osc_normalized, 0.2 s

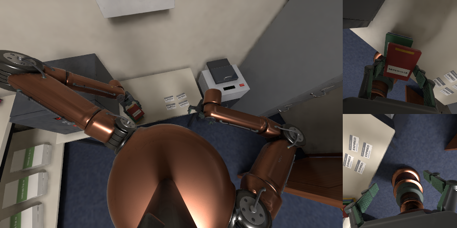R 400 0 223, 0 0 -100, 0 -100 0, 138. L 235 462 108, -6 -24 -97, 97 -25 0, 89. Camera 83 29 954, 31 19 -93, 52 -86 0

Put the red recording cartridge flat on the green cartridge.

[0.000, 0.000, 0.000, 0.000, 0.000, 0.000, -1.00, -0.056, 0.058, -0.089, 0.003, -0.001, 0.019, -0.16]
